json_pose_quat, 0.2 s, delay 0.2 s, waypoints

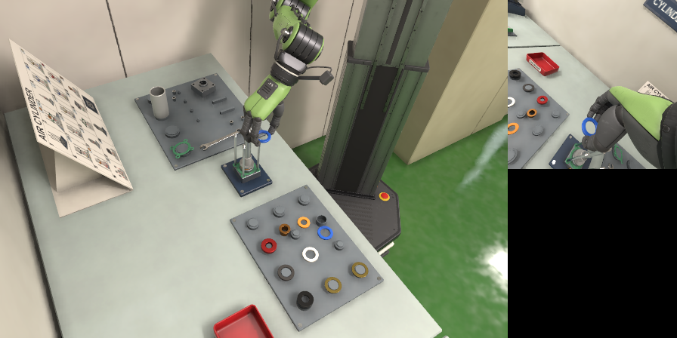R 442 -340 209, -1 -1 -100, 75 -66 0, 34, tips 15 23 124, 24 71 125, 6 72 125, -10 41 62. Base. Camera 1102 -273 881, -63 -8 -77, -16 99 3
{"arm": {"position": [0.442, -0.340, 0.209], "rotation": [0.004, 0.911, 0.411, -0.005], "gripper": 0.034, "thumb": [0.015, 0.023, 0.124], "index": [0.024, 0.071, 0.125], "middle": [0.006, 0.072, 0.125], "ring": [-0.010, 0.041, 0.062]}, "base": [0.000, 0.000, 0.000]}

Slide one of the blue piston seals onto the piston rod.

{"arm": {"position": [0.407, -0.374, 0.209], "rotation": [0.006, 0.954, 0.299, -0.007], "gripper": 0.019, "thumb": [0.015, 0.027, 0.124], "index": [0.024, 0.069, 0.125], "middle": [0.006, 0.069, 0.125], "ring": [-0.010, 0.040, 0.062]}, "base": [0.000, 0.000, 0.001]}
